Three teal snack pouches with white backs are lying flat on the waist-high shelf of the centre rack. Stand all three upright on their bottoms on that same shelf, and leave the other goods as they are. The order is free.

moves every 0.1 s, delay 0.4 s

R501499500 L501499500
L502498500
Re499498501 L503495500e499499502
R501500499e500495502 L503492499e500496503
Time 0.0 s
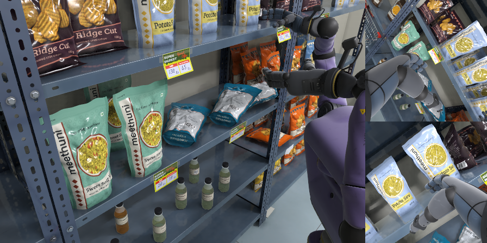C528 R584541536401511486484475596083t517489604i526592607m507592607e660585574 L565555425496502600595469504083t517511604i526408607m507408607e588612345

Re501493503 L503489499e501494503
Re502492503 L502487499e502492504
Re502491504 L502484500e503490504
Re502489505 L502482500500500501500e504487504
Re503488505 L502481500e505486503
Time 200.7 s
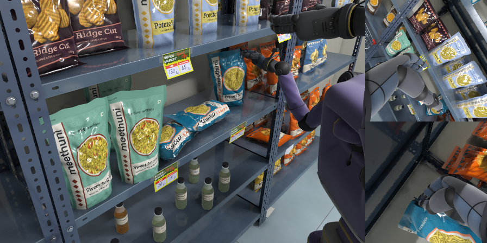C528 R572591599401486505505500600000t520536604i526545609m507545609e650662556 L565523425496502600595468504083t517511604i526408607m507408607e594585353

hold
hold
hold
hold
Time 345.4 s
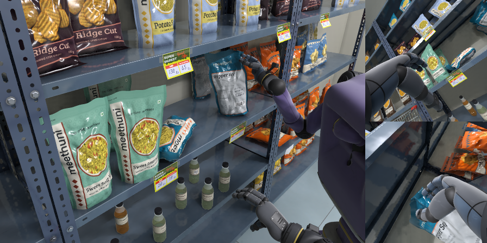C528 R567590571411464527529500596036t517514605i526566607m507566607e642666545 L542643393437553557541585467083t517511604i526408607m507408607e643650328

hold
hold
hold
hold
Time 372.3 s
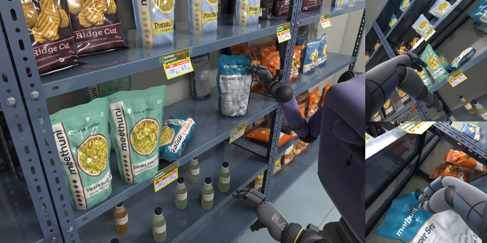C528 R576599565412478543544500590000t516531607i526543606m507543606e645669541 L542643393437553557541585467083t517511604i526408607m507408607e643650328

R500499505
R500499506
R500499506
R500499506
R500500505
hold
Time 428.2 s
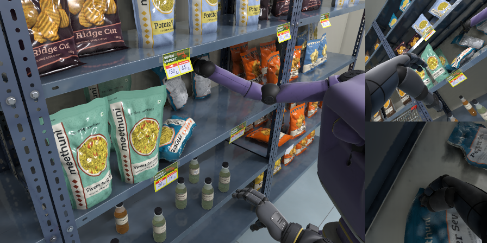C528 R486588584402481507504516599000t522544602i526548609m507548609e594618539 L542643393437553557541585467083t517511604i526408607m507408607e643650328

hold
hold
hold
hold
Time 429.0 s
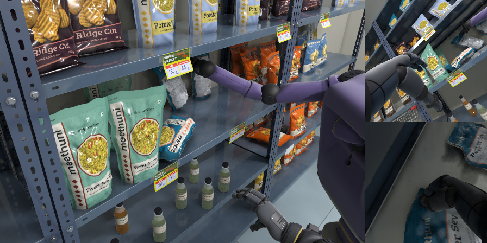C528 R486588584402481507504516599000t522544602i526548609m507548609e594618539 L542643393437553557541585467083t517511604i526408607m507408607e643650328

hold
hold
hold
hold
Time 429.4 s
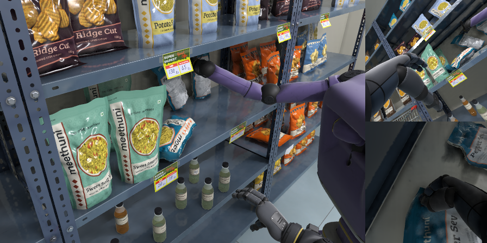C528 R486588584402481507504516599000t522543602i526548609m507548609e594618539 L542643393437553557541585467083t517511604i526408607m507408607e643650328

hold
hold
hold
hold
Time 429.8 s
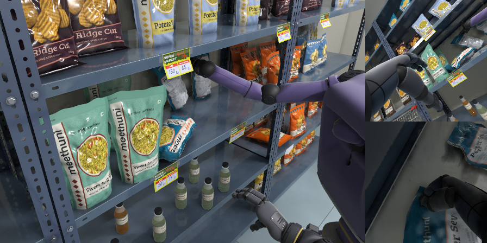C528 R486588584402481507504516599000t522544602i526548609m507548609e594618539 L542643393437553557541585467083t517511604i526408607m507408607e643650328

hold
hold
hold
hold
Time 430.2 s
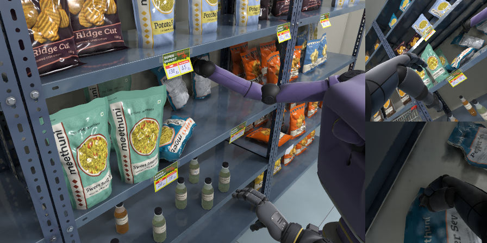C528 R486588584402481507504516599000t522544602i526548609m507548609e594618539 L542643393437553557541585467083t517511604i526408607m507408607e643650328

hold
hold
hold
hold
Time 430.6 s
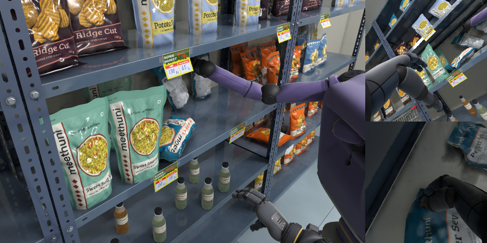C528 R486588584402481507504516599000t522544602i526548609m507548609e594618539 L542643393437553557541585467083t517511604i526408607m507408607e643650328

hold
hold
hold
R503496499 L502498500
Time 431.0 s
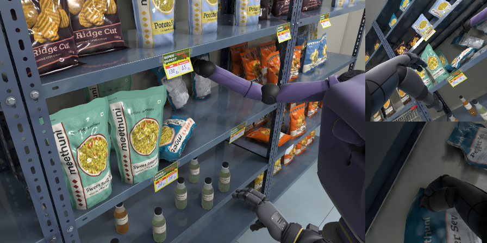C528 R486588584402481507504516599000t522544602i526548609m507548609e594618539 L542643393437553557541585467083t517511604i526408607m507408607e643650328

Re499502503 Le496499496
Re497506504 L501497500e494499491
Re495509502 Le492498488
Re494510501 Le492496486
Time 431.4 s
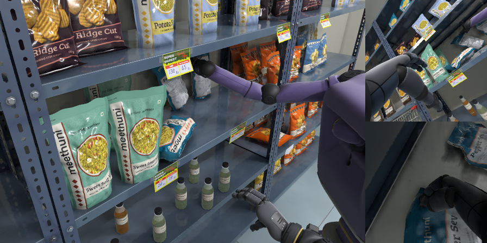C528 R486588584402481507504516599000t522544602i526548609m507548609e594618539 L542643393437553557541585467083t517511604i526408607m507408607e643650328

Re493512501 Le491494485
Re493513501 Le490492484
Re492513501 Le490490485
Re492512501 Le490489486
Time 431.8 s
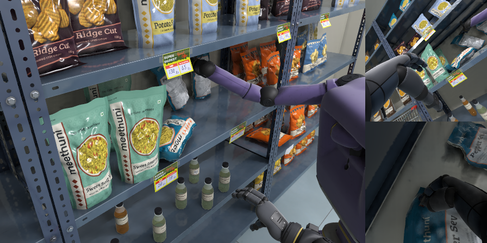C528 R486588584402481507504516599000t522544602i526548609m507548609e594622540 L542642394437553557542585467083t517511604i526408607m507408607e641649324

R503497499e493511501 L502498500e491490489
Re493510501 Le492492492
Re494507500 L501499499e493495494
R502498500 Le494498497
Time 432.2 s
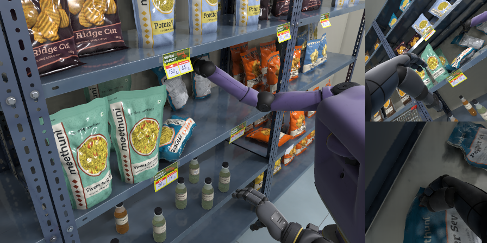C528 R486588584402481507504516599000t522544602i526548609m507548609e591628541 L542642394437553557542585467083t517511604i526408607m507408607e638645317

R502499500 L501499500500499500500
R502498500
hold
hold
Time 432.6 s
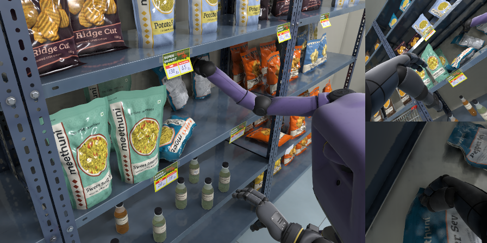C528 R486588584402481507504516599000t522544602i526548609m507548609e588634542 L542643393437553557541585467083t517511604i526408607m507408607e635640312

hold
hold
hold
hold
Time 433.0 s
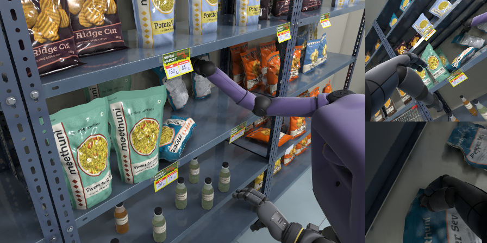C528 R486588584402481507504516599000t522544602i526548609m507548609e588634542 L542642393437553557542585468083t517511604i526408607m507408607e634638311

hold
R500497500499501500500
R499498499498502500500
R498498499497503500500
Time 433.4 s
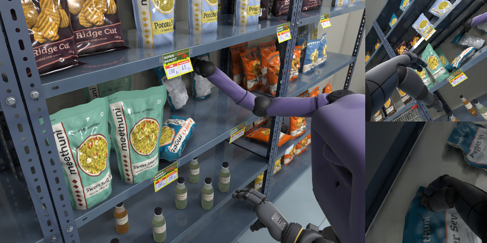C528 R486588584402481507504516599000t522544602i526548610m507548609e588634542 L542643393437553557542585468083t517511604i526408607m507408607e634638311

R496499499498504499500
R496497498498505499500
R496498498498505500500
R496498499498504500500
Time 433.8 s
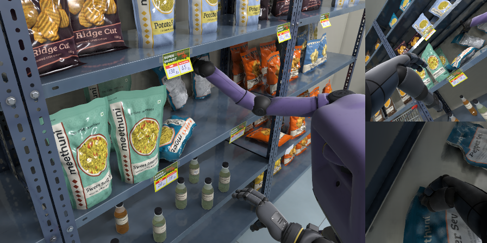C528 R485589584402481509506517598000t522544602i526548610m507548610e587633541 L542643393437553557542585468083t517511604i526408607m507408607e634638311

R496499499498504500500
R498498499498504500500
R499498499498503500500
R501497500498502500500
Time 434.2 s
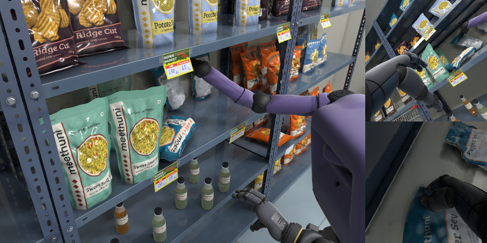C528 R482589583403482516513520597000t522544602i526548610m507548610e585628538 L542643393437553557542585468083t517511604i526408607m507408607e634638311

hold
R503498499
hold
hold
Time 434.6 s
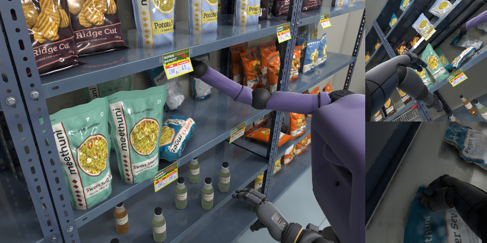C528 R480589583404483522517523596000t522544602i526548610m507548610e584622535 L542643393437553557542585468083t517511604i526408607m507408607e634638311

hold
hold
hold
hold
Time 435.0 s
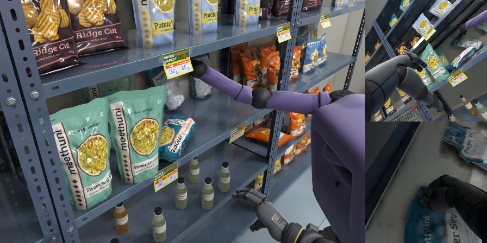C528 R480589583404483522518524596000t521544602i526548609m507548609e583621534 L542643393437553557542585468083t517511604i526408607m507408607e634638311

hold
hold
hold
hold
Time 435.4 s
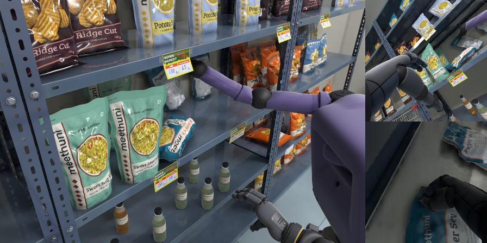C528 R480589583404483522518524596000t521544602i526548609m507548609e583621534 L542643393437553557542585468083t517511604i526408607m507408607e634638311

hold
hold
hold
hold
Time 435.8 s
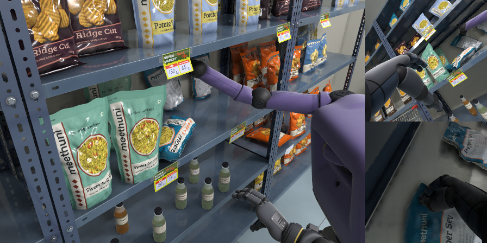C528 R480589583404483522518524596000t521544602i526547609m507547609e583621534 L542643393437553557542585468083t517511604i526408607m507408607e634638311

hold
hold
hold
hold
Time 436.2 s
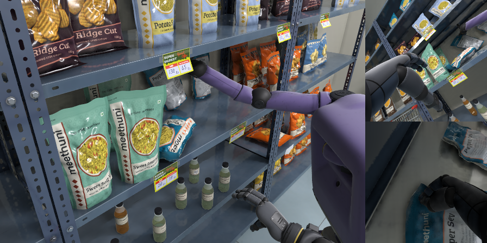C528 R480589583404483522518524596000t521543602i526547609m507547609e583621534 L542643393437553557542585468083t517511604i526408607m507408607e634638311

hold
hold
hold
hold
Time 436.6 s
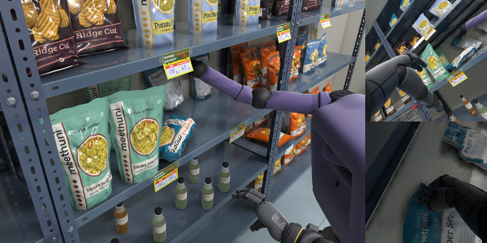C528 R480589583404483522518524596000t521543603i526547609m507547609e583621534 L542643393437553557542585468083t517511604i526408607m507408607e634638311

hold
hold
hold
hold
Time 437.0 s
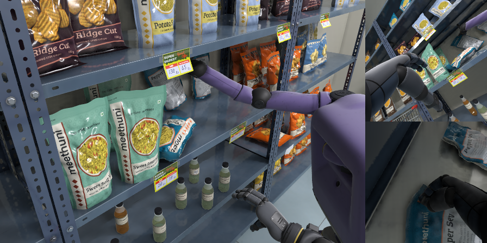C528 R480589583404483522518524596000t521543603i526547609m507547609e583621534 L542643393437553557542585468083t517511604i526408607m507408607e634638311

hold
hold
hold
hold
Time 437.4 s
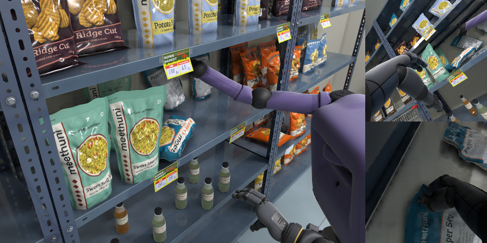C528 R480589583404483522518524596000t521543603i526547609m507546609e583621534 L542643393437553557542585468083t517511604i526408607m507408607e634638311

hold
hold
hold
R503499500
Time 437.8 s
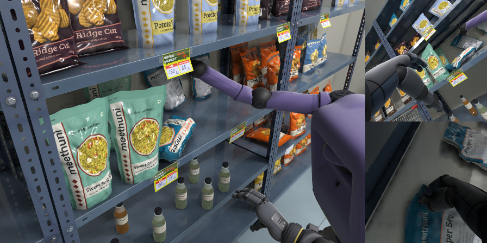C528 R480589583404483522518524596000t521543603i526547609m507546609e583621534 L542643393437553557542585468083t517511604i526408607m507408607e634638311

R503501500501500500500
R503504501502501500500
R504504502502502500500
R507503504502503500500
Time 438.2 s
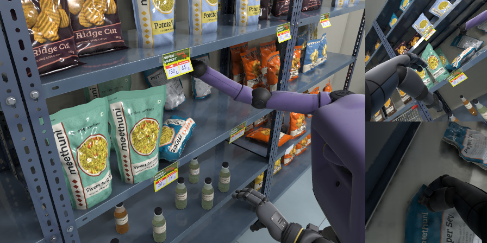C528 R480589583404483522518524596000t521543603i526547609m507546609e583621534 L542643393437553557542585468083t517511604i526408607m507408607e634638311

R510503506502503500500
R512503509501503500500
R514503512501503500500
R515503512502503500500
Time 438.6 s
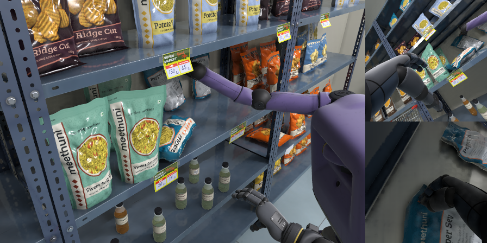C528 R480591584404482524520521596000t521543603i526546609m507546609e584623535 L542643393437553557542585468083t517511604i526408607m507408607e634638311

R515504513502504500500
R514504513502504501500
R514504513502503501500
R514505513502503500500
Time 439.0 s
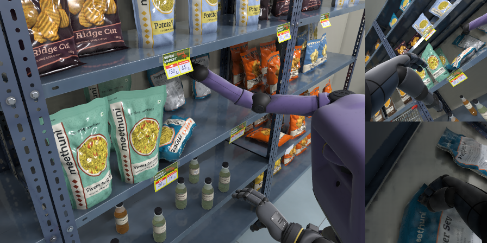C528 R485593589406482528524519595000t521543603i526547609m507546609e585628537 L542643393437553557542585468083t517511604i526408607m507408607e634638311

R513505513502503500500
R511504510
R508503507501502500500
R505501503
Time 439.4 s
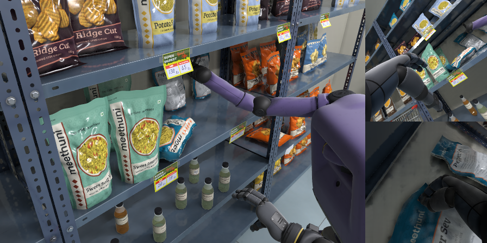C528 R491595595407480532529516594000t521543603i526547609m507546609e587634541 L542643393437553557542585468083t517511604i526408607m507408607e634638311

hold
hold
hold
hold
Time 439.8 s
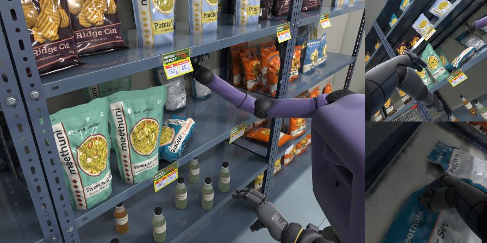C528 R494597599409479535532514594000t521542603i526546609m507546609e589638544 L542643393437553557542585468083t517511604i526408607m507408607e634638311

hold
hold
hold
hold
hold
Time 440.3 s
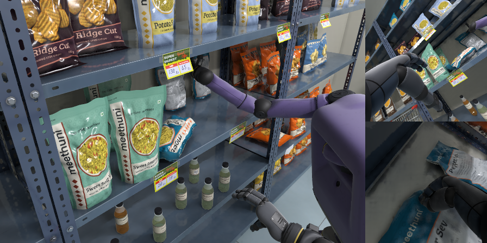C528 R494597599409480535533514594000t522542603i526547609m507547609e590638544 L542643393437553557542585468083t517511604i526408607m507408607e634638311

hold
hold
hold
hold
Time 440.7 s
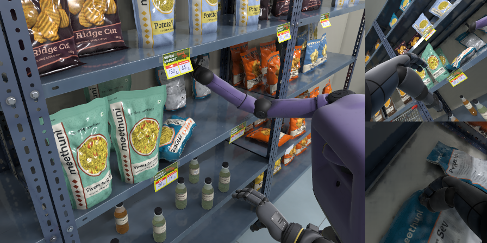C528 R494597599409480535533514594000t522542603i526547609m507547609e590638544 L542643393437553557542585468083t517511604i526408607m507408607e634638311

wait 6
R503499500t499517491i500479487m500487493
R503499499t497501498i500493494m500500497
Rt495481503i500511498m500514499
Rt495469503i500522499m500523498
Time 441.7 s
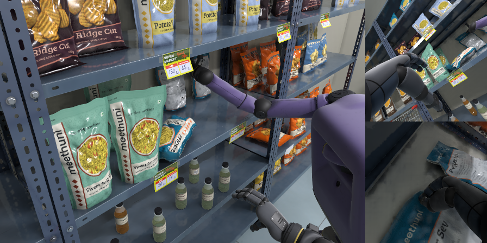C528 R494597599409480535533514594000t522542603i526547609m507547609e590638544 L542643393437553557542585468083t517511604i526408607m507408607e634638311

Rt495466503i500520498m500522498
R503498500t497476500i500519497m500519497
R503498499t499490499i500513497m500512497
Rt500498500m500508498
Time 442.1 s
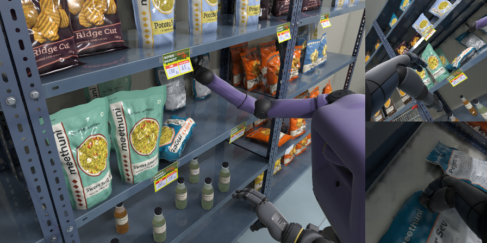C528 R495597598409480535533514594000t521541602i526549608m507549608e590638544 L542643393437553557542585468083t517511604i526408607m507408607e634638311

hold
Ri500501500m500501500
Ri500499501m500498501
Ri500497501m500497501
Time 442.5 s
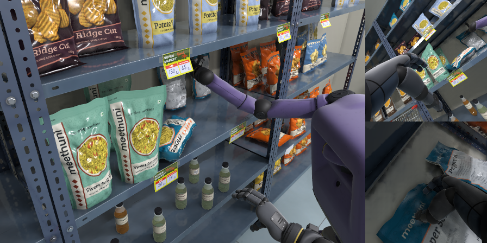C528 R495598598409480535533514594049t516509605i526573605m507573605e590639544 L542643393437553557542585468083t517511604i526408607m507408607e634638311

Ri500496501m500496501
Ri500496501m500496501
Ri500496501m500496501
Ri500497501m500496501
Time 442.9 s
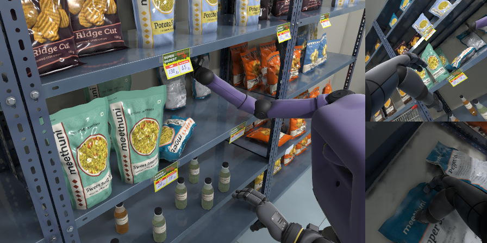C528 R495598598409480535533514594052t516509606i526577605m507577605e590639544 L542643393437553557542585468083t517511604i526408607m507408607e634638311

Ri500498501
Ri500499501
Ri500499500
hold
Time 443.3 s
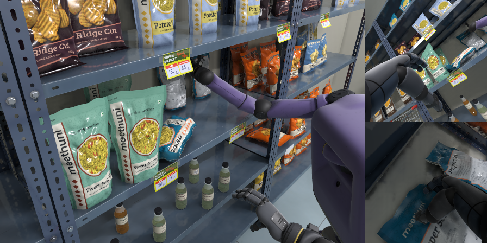C528 R495597598409480535533514594047t516509606i526572606m507572606e590639544 L542643393437553557542585468083t517511604i526408607m507408607e634638311

hold
hold
Ri500501500
hold
Rm500501500
hold
Ri500501500
Ri500501500
hold
Ri500501500m500501500
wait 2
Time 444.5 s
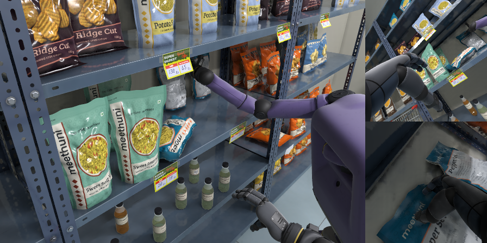C528 R495597598409480535533514594045t517510606i526570607m507571607e590639544 L542643393437553557542585468083t517511604i526408607m507408607e634638311

hold
hold
hold
hold
hold
hold
hold
hold
hold
Rm500500499
hold
hold
Rm500499500
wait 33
R505499498
R508499495
R511499493
R514500491
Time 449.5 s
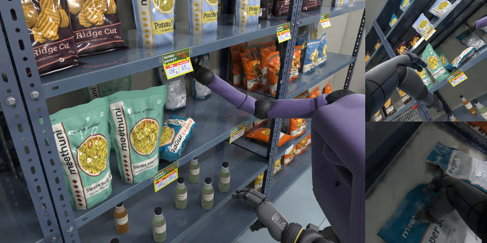C528 R495597598409480535533514594045t517510606i526570606m507570606e590639544 L542643393437553557542585468083t517511604i526408607m507408607e634638311

R517499488
R519499486
R523499484e509519503
R524499484 Le499508502
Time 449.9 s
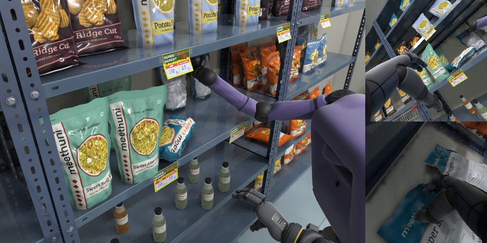C528 R498597596409479535533514594045t517510606i526570606m507570606e591642544 L542643393437553557542585468083t517511604i526408607m507408607e634638311

R516499490
R507498496
hold
Rm500501500
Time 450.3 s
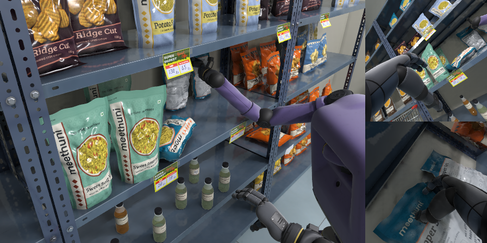C528 R507598590409480535533513593045t517510606i526570606m507570606e595650545 L542643393437553557542585468083t517511604i526408607m507408607e634638311

hold
hold
R503497500509494494500t500502500i500498500
R504496500518489487500t500512500i500488500m500499500
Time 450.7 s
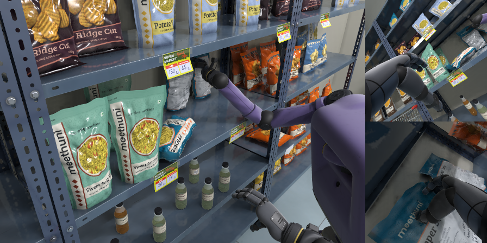C528 R509598588409480535533513593045t517510606i526570606m507570606e596653545 L542643393437553557542585468083t517511604i526408607m507408607e634640312

R505496501521488484500m500499500 L502498501
R505495499521488484500t500507500i500491500
R505495498522488485500t501505499i500494499m500497500
R505496498522489485500t500503500i500495500m500495500e526485535
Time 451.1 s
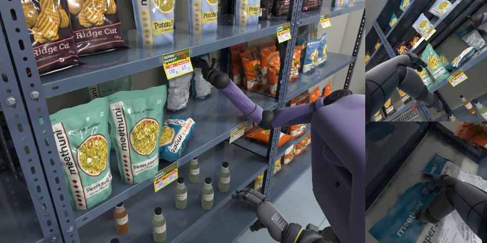C528 R509597588406482528528503596044t517510606i526570607m507570607e598654547 L542643393437553557542585468083t517511604i526408607m507408607e634640312

R504497498522490485500i500495500m500495500e526480534
R504496498523490485500t500501500i500498500m500499500e524476530
R505496496523491486500t501512497i500492498m500496499e523474526
R505496496523492486500t500500499i500499500m500499500
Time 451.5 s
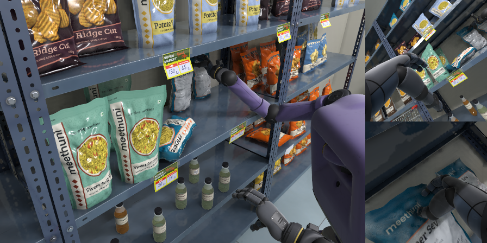C528 R511596587400499507507468594027t517521606i526563606m507563606e609653561 L542642393437553557542585468083t517511604i526408607m507408607e634640312

R505498495524492486500t500505499i500495499m500497500
R505499494524493486500t499495501i500501501m500501501
R504499492524494487500
R504500490525494487500i500502501m500502501
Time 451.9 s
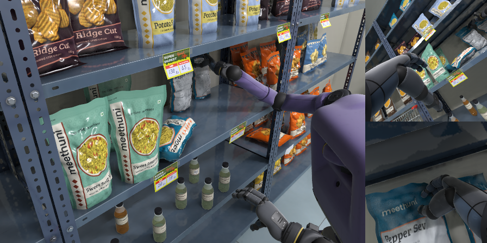C528 R512595585402520497485439577015t517527605i526557606m507557606e620644575 L542642394437553557542585468083t517511604i526408607m507408607e634640312

R504503487525496487500i500502500m500502500 L501499499
R504506484525497487500
R503511479525500486500
R502517475524504486500
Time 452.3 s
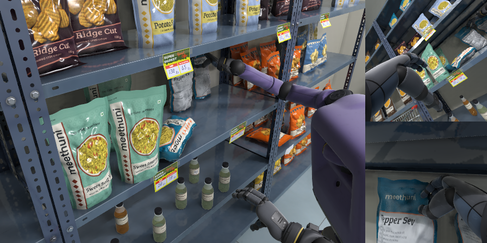C528 R513595581409541499464420548018t517524605i526557607m507557607e627632582 L542642394437553557542585468083t517511604i526408607m507408607e634640312

R500528470518508487500i500499500m500499500
R499537468512513488500e479510489
R498543471503516491500i500498499m500498499e475514485
R497546479495517493500i500497499m500497499
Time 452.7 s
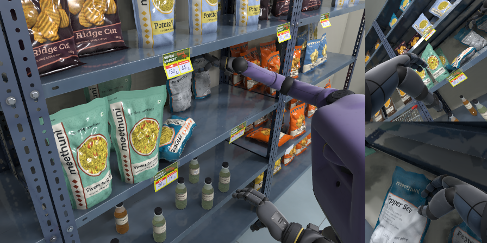C528 R514599574419556516446417517021t516523605i526560607m507560607e629626583 L542643393437553557542585468083t517511604i526408607m507408607e634640312

R497551491490516495500
R496553503489514496500i500497499m500497499
R497551519490511497500i500496499m500496499
R499542528492507498500
